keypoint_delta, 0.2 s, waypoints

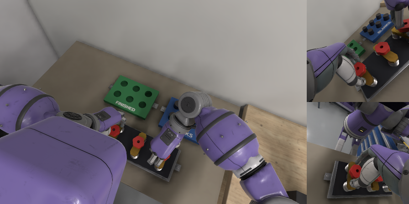R 75 610 143, 1 100 0, -71 1 -70, 51, tips 15 14 125, 24 80 126, 6 80 126, -10 40 66. L -97 610 221, -1 100 -1, -61 -1 -79, 52, tips 15 -13 124, 24 -80 126, 7 -80 125, -10 -41 65. Camera 709, 6 87 48, 100 -7 0

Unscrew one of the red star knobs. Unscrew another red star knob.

R502499499514500474481499527t500500500i500500500m500501500r500500500 L499499500486500527518499474t500500500i500500500m500499500r500500500
